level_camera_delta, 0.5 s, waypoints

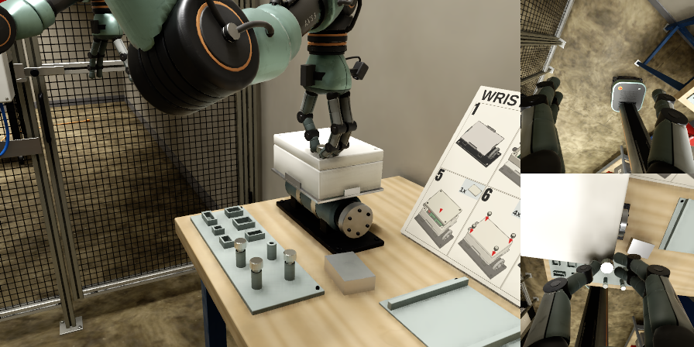R 100 205 690, 0 100 0, 57 0 -82, 19, tips 0 -18 146, 12 17 147, -12 18 146. L -381 141 1144, 0 100 0, 82 0 -57, 126, tips 0 75 145, 12 -74 147, -12 -74 147. Base. Camera 384, 0 34 94, 100 1 0

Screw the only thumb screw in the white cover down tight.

R500500500501430500499t500500499i500500500m500500500 L500500500500500500500 B500500500
